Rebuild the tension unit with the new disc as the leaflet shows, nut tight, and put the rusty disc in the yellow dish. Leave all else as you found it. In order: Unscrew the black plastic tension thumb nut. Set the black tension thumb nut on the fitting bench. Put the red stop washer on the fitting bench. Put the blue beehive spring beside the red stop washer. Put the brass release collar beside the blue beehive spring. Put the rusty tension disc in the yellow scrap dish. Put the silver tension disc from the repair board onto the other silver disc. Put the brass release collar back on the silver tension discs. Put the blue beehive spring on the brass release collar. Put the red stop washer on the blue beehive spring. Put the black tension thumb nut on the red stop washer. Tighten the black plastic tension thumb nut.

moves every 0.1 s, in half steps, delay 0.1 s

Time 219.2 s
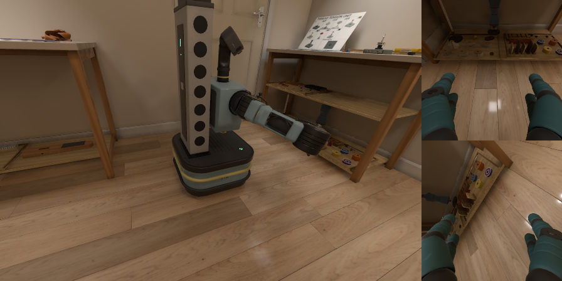C529 R655620472563563545476571434112t518436631i519565631m481565631r481436631e588565381 L607606581576557531538500407112t519566631i519434631m481434631r481566631e504565610

R501540504538524525500
R501542504538526525500
R499542504538526525500e503516506
R497542505540524525500
R495542505540524525500
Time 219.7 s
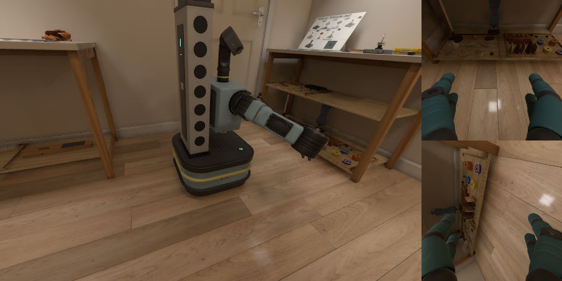C529 R655628473560561551454579459112t518436631i519565631m481565631r481436631e588568382 L607606581576557531538500407112t519566631i519434631m481434631r481566631e504565610

R495544505538524525500
R495544507538524525500e487548506
R495546509538524525500
R495546509540524525500
R495546507538526525500
